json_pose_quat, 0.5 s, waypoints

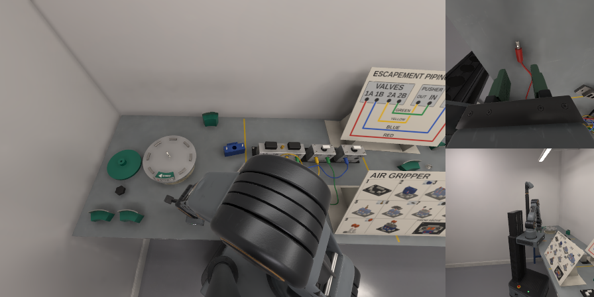R 37 339 56, 0 0 -100, 87 49 0, 40. Base. Head 35 60. Camera -6 205 734, 41 29 -87, 57 -82 0
{"arm": {"position": [0.037, 0.339, 0.056], "rotation": [0.001, 0.504, 0.864, -0.002], "gripper": 0.040}, "base": [0.000, 0.000, 0.000], "head": [0.612, 1.048]}

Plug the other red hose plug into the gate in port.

{"arm": {"position": [0.034, 0.338, 0.053], "rotation": [-0.001, 0.504, 0.863, -0.002]}}
